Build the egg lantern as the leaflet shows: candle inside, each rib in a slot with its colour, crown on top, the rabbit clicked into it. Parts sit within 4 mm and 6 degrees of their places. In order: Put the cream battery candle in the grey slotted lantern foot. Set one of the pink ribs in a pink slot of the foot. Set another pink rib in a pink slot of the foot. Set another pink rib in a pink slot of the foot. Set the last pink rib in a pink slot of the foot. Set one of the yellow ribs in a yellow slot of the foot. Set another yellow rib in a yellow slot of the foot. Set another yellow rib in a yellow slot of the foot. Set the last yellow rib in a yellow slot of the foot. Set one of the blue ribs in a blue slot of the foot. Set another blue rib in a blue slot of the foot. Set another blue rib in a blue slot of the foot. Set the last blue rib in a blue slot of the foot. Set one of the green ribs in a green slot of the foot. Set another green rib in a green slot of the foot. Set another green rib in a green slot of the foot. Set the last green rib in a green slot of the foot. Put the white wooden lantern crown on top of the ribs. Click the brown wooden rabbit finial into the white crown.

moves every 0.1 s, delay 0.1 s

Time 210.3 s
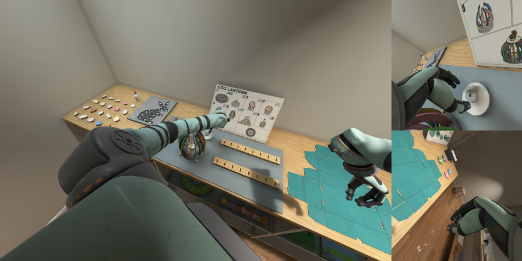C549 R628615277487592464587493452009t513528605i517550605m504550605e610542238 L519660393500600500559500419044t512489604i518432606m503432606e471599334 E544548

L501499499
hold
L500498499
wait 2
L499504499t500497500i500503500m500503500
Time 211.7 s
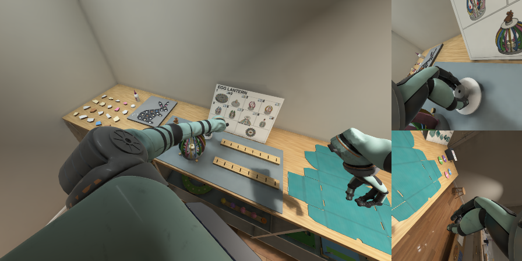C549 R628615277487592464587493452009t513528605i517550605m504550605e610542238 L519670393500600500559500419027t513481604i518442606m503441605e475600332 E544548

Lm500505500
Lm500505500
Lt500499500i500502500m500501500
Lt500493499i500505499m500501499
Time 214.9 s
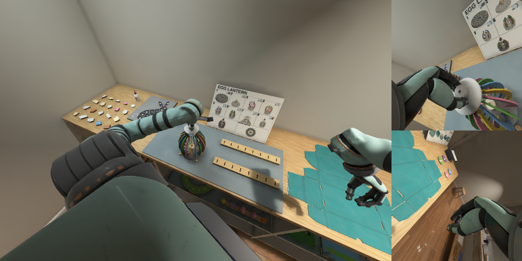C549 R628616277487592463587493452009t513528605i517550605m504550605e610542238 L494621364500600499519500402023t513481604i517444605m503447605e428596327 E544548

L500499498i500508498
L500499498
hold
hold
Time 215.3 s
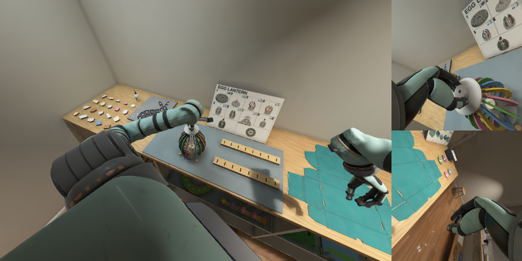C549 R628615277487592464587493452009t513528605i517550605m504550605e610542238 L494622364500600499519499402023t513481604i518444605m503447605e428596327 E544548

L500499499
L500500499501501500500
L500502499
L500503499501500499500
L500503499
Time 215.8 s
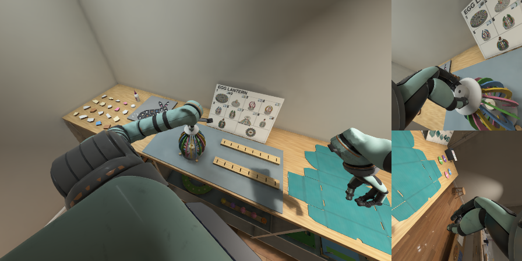C549 R628615277487592463587493452009t513528605i517550605m504550605e610542238 L494623364500600500519500402023t513481604i518444605m503447605e427596326 E544548

L500503499501500500500
L500504498
L500504498
L500504498
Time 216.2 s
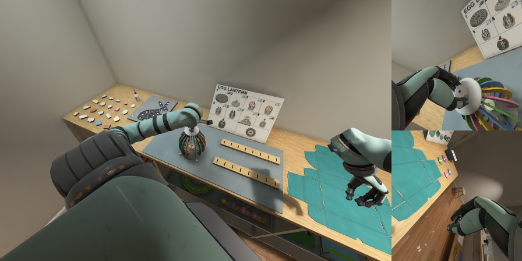C549 R628615277487592464587493452009t513528605i517550605m504550605e610542238 L494625365500600501519501402023t513481604i518444605m503447605e427597325 E544548

L500503499
L500502499
hold
L500499498
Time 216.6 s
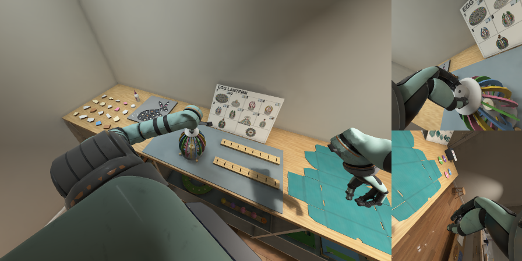C549 R628615277487592464587493452009t513528605i517550605m504550605e610542238 L494627365500600501519501402023t513481604i518444605m503447605e427598325 E544548

hold
hold
hold
L500498499t501493499i500505499m500501500
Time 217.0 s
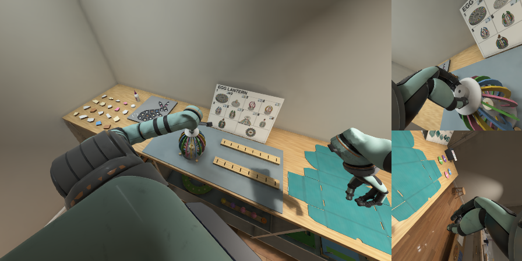C549 R628615277487592464587493452009t513528605i517550605m504550605e610542238 L494627364500600501519501402023t513481604i518444605m503447605e427598325 E544548

Lt500499500i500501500m500501500
Lt500501500i500499500m500499500
Lt500501500i500498500m500498500
L500498498t500502500i500498500m500497500
Lt500503500i500497500m500497500
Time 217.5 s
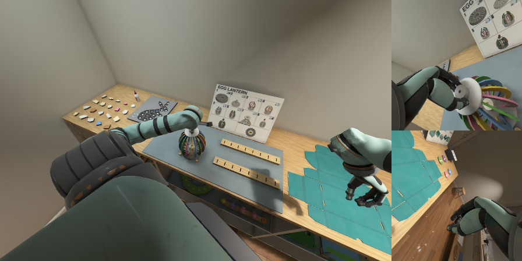C549 R628615277487592464587493452009t513528605i517550605m504550605e610542238 L494627365500600501519501402026t513482604i518442606m503445605e427598325 E544548

Lt500507500i500493500m500490500
L500498499t500505500
L500495499t500502500
L500491499t500494500i499504500m501503500
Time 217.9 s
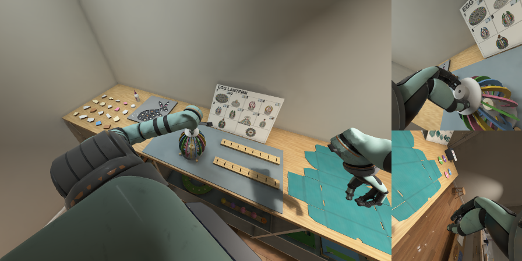C549 R628615277487592464587493452009t513528605i517550605m504550605e610542238 L494627364500600501519501402038t513487605i518436606m503437605e427598325 E544548

L500483498i499504499m501503499
L499476500t501490499i499507499m500504499
L495478508500503501500t500499500i500502500m500501500
L490485518500506502500t500495499i500504499m500502500
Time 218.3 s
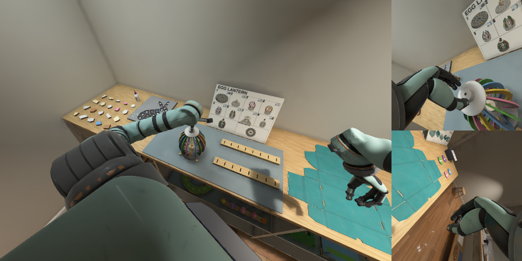C549 R628615277487592463587493452009t513528605i517550605m504550605e610542238 L494621365500600501519501402030t513482604i517440605m504439605e427596326 E544548

L483499530499509503500t500501500i500499500
L478512541499513504500i500499500m500501500
L475519546500515504500
L473522548501515504500
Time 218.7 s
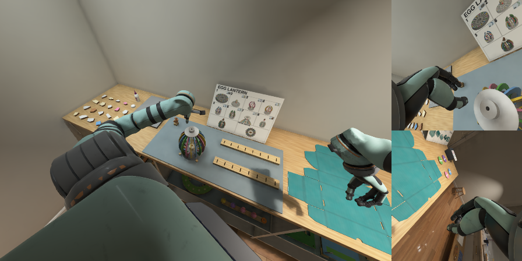C549 R628615277487592464587493452009t513528605i517550605m504550605e610542238 L487621378496600500505500400027t513480604i517441605m504440605e422590327 E544548

L473523549501515504500
L474523548502515504500
L475524546502515504500
L477526542502514504500
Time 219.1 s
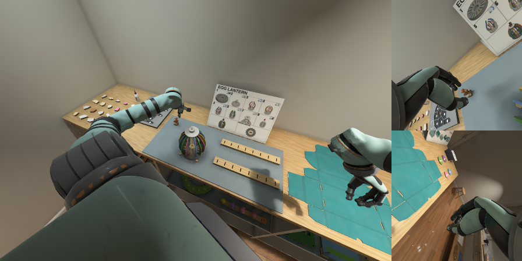C549 R628615277487592464587493452009t513528605i517550605m504550605e610542238 L476631400489599501482499402028t513480604i517440605m503440605e420587328 E544548

L480528536502511503500
L484530529502509502500
L488528520502507502500
L491523513502505501500
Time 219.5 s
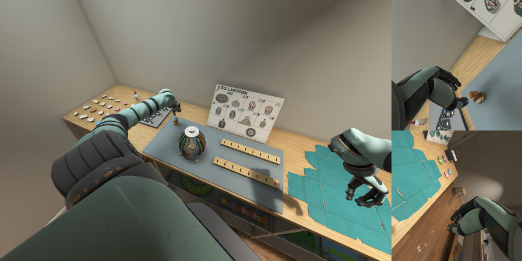C549 R628615277487592464587493452009t513528605i517550605m504550605e610542238 L467644417485599504465499406028t513481604i517440605m503440605e427588332 E544548

L495514508502503501500
L498508503501502501500
hold
hold
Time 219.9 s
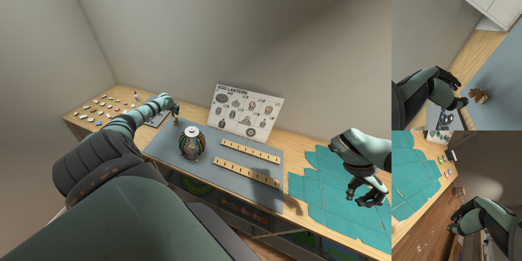C549 R628615277487592464587493452009t513528605i517550605m504550605e610542238 L464652422484598506459499409028t513481604i517440605m503440605e432590333 E544548

hold
hold
L499503498t500498500i500502500m500502500
L499509498i500501500m500501500
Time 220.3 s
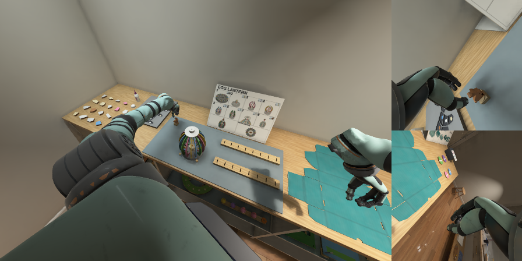C549 R628615277487592464587493452009t513528605i517550605m504550605e610542238 L464652422484598507459500409028t513480604i517440605m503440605e432590333 E544548

L500517498t500494499i500504499m500502499
L500523498t500501500i501500500m500499500
L500523498t500497500i500502500m500501500
L500520498t500501501i500500501m500501501
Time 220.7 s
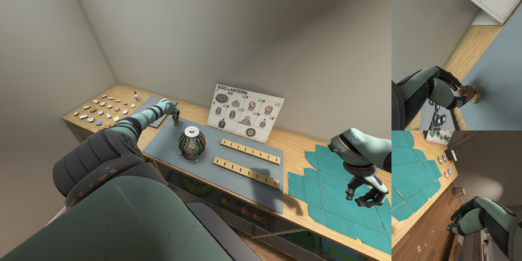C549 R628615277487592464587493452009t513528605i517550605m504550605e610542238 L464662422484598506459499409023t513478604i518443605m504442605e436593333 E544548

L501513499t500497501i500503501m500504501
L500506498t500497500i500504500m500504500
L500501498t500495500i500506500m500505500
Lt500495500i500506500m500505500
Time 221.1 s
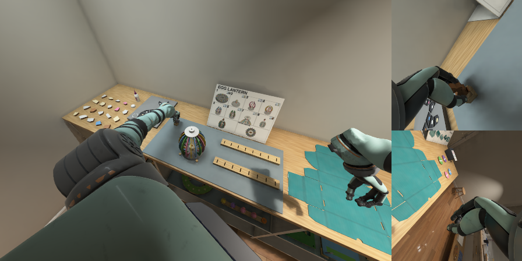C549 R628615277487592463587493452009t513528605i517550605m504550605e610542238 L464668422484598507459499409017t513475604i518446606m504445605e441595334 E544548

Li500506500m500505500
L500498498t499496500i500506500m500505500
Lt499500500i500502500m500506500
Lt500496499i500503499m500501499
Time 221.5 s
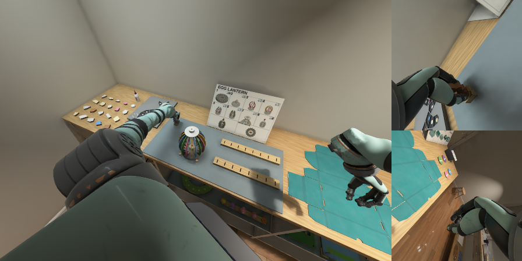C549 R628615277487592464587493452009t513528605i517550605m504550605e610542238 L464668422484598507459500409009t513473605i518451606m503450606e441595334 E544548

Lt501491497i500506497m500501498
Lt502486496i499508497m500502498
Lt501486495i499508497m500504498
Li499509497
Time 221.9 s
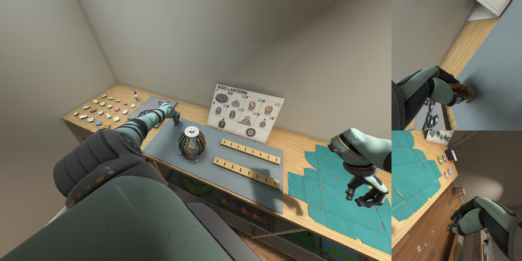C549 R628615277487592463587493452009t513528605i517550605m504550605e610542238 L464668422484598507459499409008t513471605i518451606m503450605e441595334 E544548

hold
Lt502488496
L500496499
L500491498
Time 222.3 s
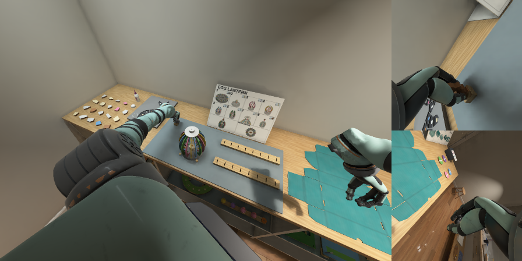C549 R628615277487592464587493452009t513528605i517550605m504550605e610542238 L464668422484598507459499409008t513471604i517451606m503450605e441595334 E544548

L500481497
L502469495
L504459490
L507450484
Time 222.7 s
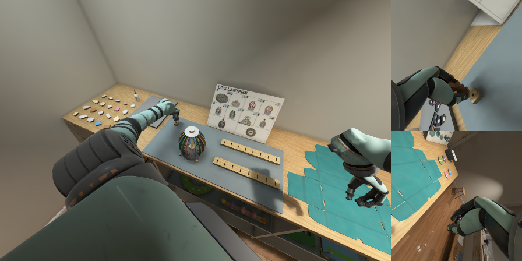C549 R628615277487592463587493452009t513528605i517550605m504550605e610542238 L465658421484598507459500409008t513471604i517451606m503450605e435593333 E544548

L509445480
L511444479
L511444478
L511444478499501500500
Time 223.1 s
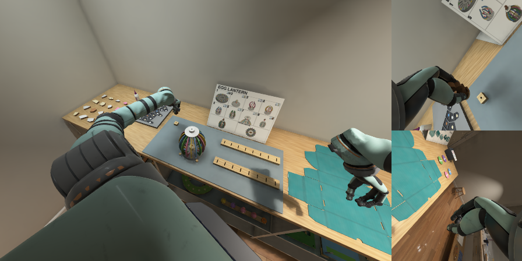C549 R628615277487592463587493452009t513528605i517550605m504550605e611542238 L469635413484598508459500409007t513471604i517451606m503451605e422585331 E544548

L513449476
L516457471
L519469463
L523483455499501500500
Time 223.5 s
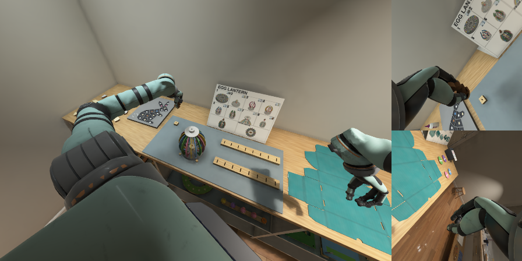C549 R628615277487592463587493452009t513528605i517550605m504550605e610542238 L475615402484598508459500409007t513471604i517451606m503451605e415574330 E544548

L526492450
L527497447
L526499449499501500500
L524500454
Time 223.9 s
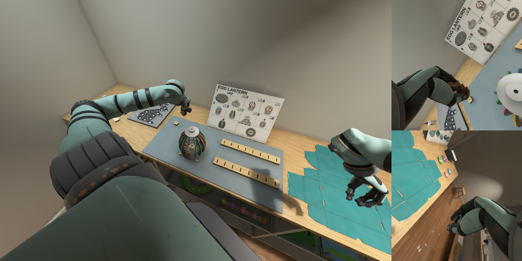C549 R628615277487592463587493452009t513528605i517550605m504550605e610542238 L488613378484598508457500410007t513471604i517451606m503451605e413571330 E544548

L520501462
L515503472499501499500t500488496
L509503481
L505502488
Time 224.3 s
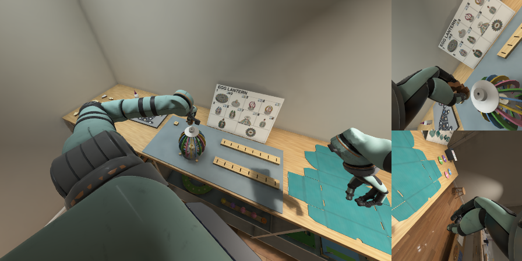C549 R628615277487592463587493452009t513528605i517550605m504550605e610542238 L494614366484598508457500410007t513471604i517451606m503451605e416574332 E544548

L503501494
L501501497
hold
hold
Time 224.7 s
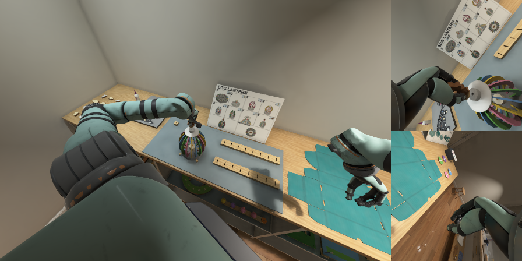C549 R628615277487592464587493452009t513528605i517550605m504550605e610542238 L495615364484599507456500410007t513471604i517451606m503450605e417575332 E544548

L500499499
hold
hold
L500498498
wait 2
L500500498502500498500
L500502498503499497500
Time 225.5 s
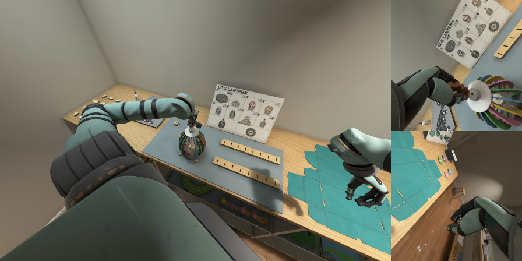C549 R628615277487592464587493452009t513528605i517550605m504550605e610542238 L495616364485599508456500410007t513471604i517451606m503450605e416576331 E544548

L501502498502499497500
L501501498501500498500
L500500499501500499500
L500500499
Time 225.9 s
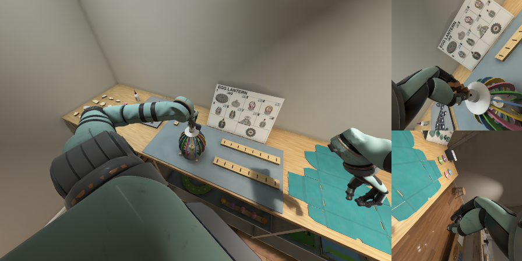C549 R628615277487592464587493452009t513528605i517550605m504550605e610542238 L495617364488599510457504410007t513471604i517451606m503450605e416577330 E544548

hold
L500499498
hold
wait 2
L500500498
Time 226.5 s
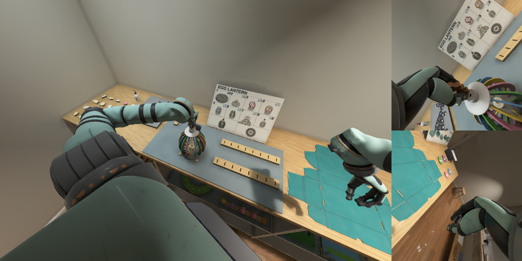C549 R628615277487592463587493452009t513528605i517550605m504550605e610542238 L495617364489599510457505410007t513471604i517451606m503450605e416578330 E544548

L500501498500501499500
L499502499
L499502499
L500502498
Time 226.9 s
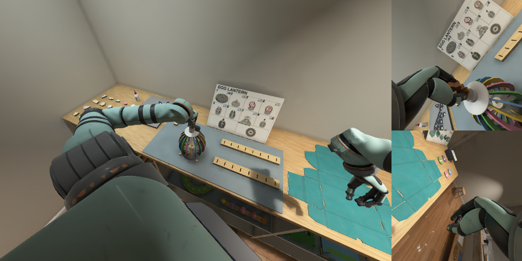C549 R628615277487592464587493452009t513528605i517550605m504550605e610542238 L495619364490599510457505410007t513471604i517451606m503450605e415578329 E544548

L500503498
L500503498
L500503499
L500503499
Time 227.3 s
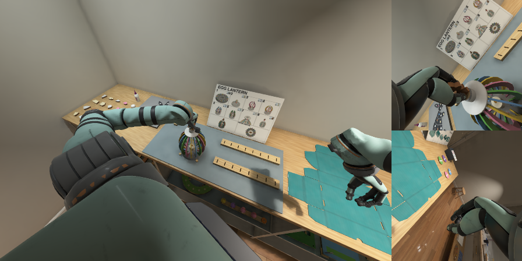C549 R628615277487592464587493452009t513528605i517550605m504550605e610542238 L495621364490599510457505410007t513471604i517451606m503450605e415579328 E544548

L500502498
L500501498
hold
hold
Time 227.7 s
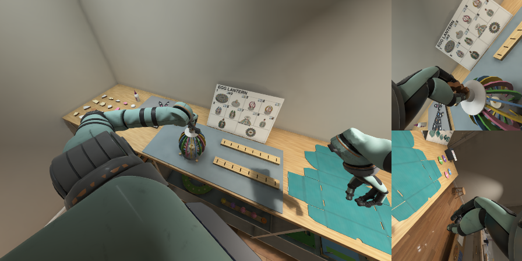C549 R628615277487592464587493452009t513528605i517550605m504550605e610542238 L495622364490599511457505410007t513471604i517451606m503450605e415580328 E544548

Lt501489497
L500499499t501495499i500505499m500502500
Lt500501500i500499500m500499500
hold
Lt500501500i500498500m500498500
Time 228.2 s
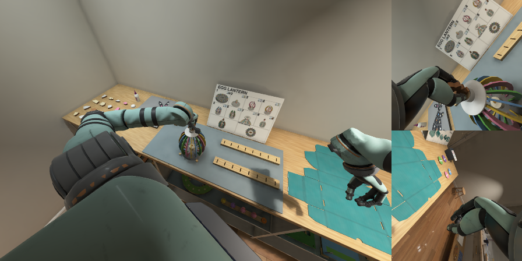C549 R628615277487592464587493452009t513528605i517550605m504550605e610542238 L495622364490599510457505410010t512472605i518450606m503450605e415580328 E544548

Lt500502500i500498500m500498500
Lt500503500i500497500m500496500
Lt500507500i500492500m500494500
L500497498t500505500i500494500
L500494498i500496499
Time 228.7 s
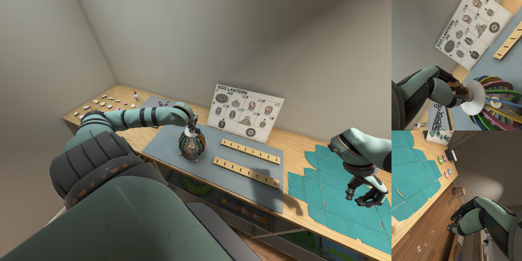C549 R628615277487592464587493452009t513528605i517550605m504550605e610542238 L495622364490599510457505410020t512477605i518445606m503444605e415580328 E544548

L500489499
L500479499
L499469499
L493463502
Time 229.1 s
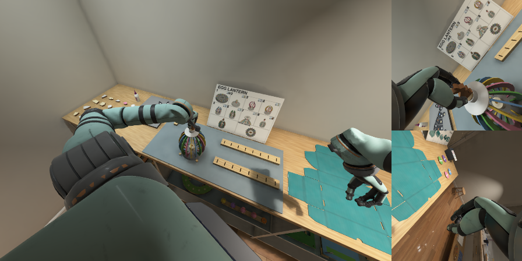C549 R628615277487592463587493452009t513528605i517550605m504550605e610542238 L495617364490599510457505410024t512479605i518443605m503442605e415578329 E544548

L485462507e488470500
L471470516e480475488
L457479525e472486476
L450485529e475502472
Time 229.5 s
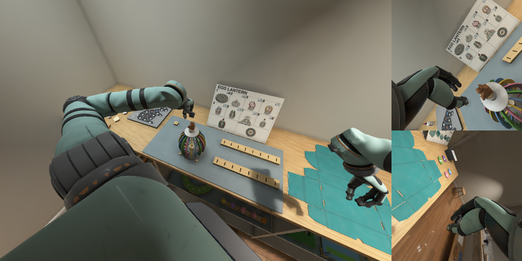C549 R628616277487592463587493452009t513528605i517550605m504550605e610542238 L488603368490599510457505410024t512479605i518442605m503442605e408566328 E544548

L450490529e482511475
L461493523e489509483
L475495514e494506490
L488497506
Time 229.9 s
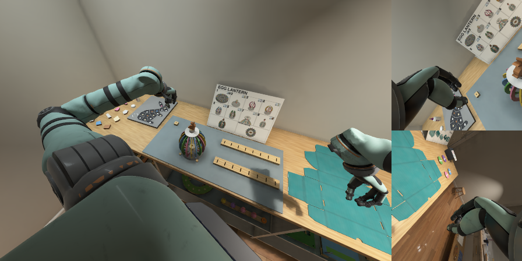C549 R628615277487592464587493452009t513528605i517550605m504550605e611542238 L469598381491599510456505410024t512479605i518442605m503442605e400568317 E544548

L497498501
hold
hold
hold
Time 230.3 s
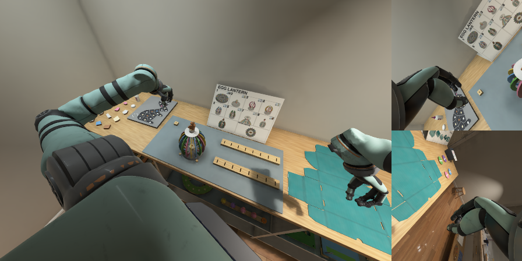C549 R628616277487592463587493452009t513528605i517550605m504550605e610542238 L465598383490599510457505410024t512479605i518442605m503442605e399569316 E544548

hold
hold
hold
hold
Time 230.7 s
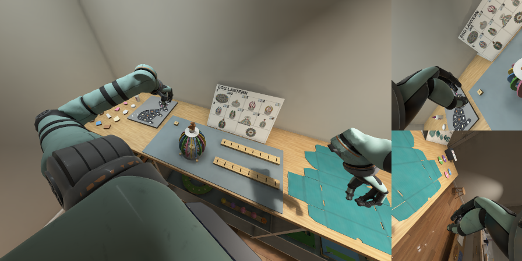C549 R628615277487592464587493452009t513528605i517550605m504550605e611542238 L465598383490599510457505410024t512479605i518442605m503442605e399569316 E544548

hold
hold
hold
hold
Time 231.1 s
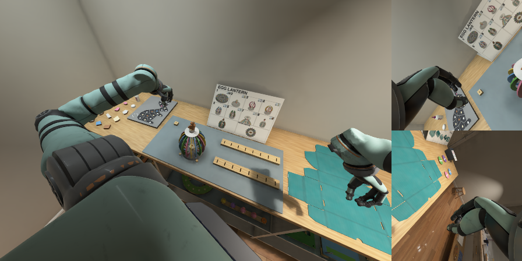C549 R628616277487592463587493452009t513528605i517550605m504550605e610542238 L465598383490599510457505410024t512479605i518442605m503442605e399569316 E544548

hold
hold
hold
hold
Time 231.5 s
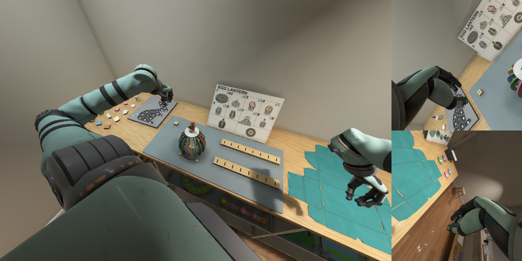C549 R628615277487592464587493452009t513528605i517550605m504550605e610542238 L465598383490599510457505410024t512479605i518442605m503442605e399569316 E544548

done
